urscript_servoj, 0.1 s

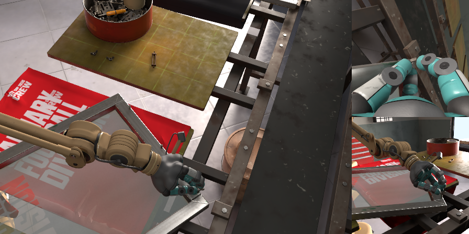R joints 30 62 115 -9 30 70, 813 -475 64, 70 -50 -50, -29 -85 44, 7, tips 0 -9 119, 19 11 119, -9 5 120. Torso joints 113. Camera 542 -850 1001, 27 52 -81, 92 -39 6
servoj([0.5268, 1.0880, 1.9994, -0.1597, 0.5322, 1.2238])
rq_move(241)
set_thumb([0.000, -0.009, 0.119])
set_index([0.019, 0.011, 0.119])
set_middle([-0.009, 0.005, 0.120])
set_torso([0.113])

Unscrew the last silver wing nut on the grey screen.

servoj([0.5253, 1.0790, 2.0085, -0.1613, 0.5324, 1.2259])
rq_move(255)
set_thumb([0.000, 0.007, 0.108])
set_index([0.019, 0.012, 0.119])
set_middle([-0.001, 0.000, 0.114])
